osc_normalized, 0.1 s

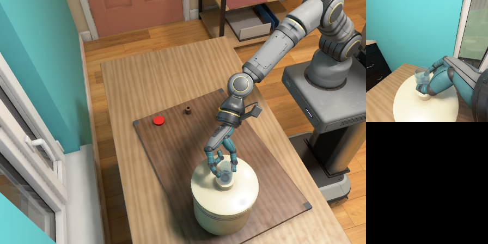R 590 337 1037, -6 76 -65, 100 9 1, 18, tips 14 18 104, 13 59 105, 5 38 52. Base. Camera 770 701 1742, -14 -61 -78, -96 28 -5

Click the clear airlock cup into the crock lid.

[0.001, 0.000, 0.017, 0.000, 0.000, 0.000, 0.93, 0.000, 0.000, 0.000, 0.000, 0.000, 0.000, 0.000, 0.000, 0.000, 0.000, 0.000, 0.000]
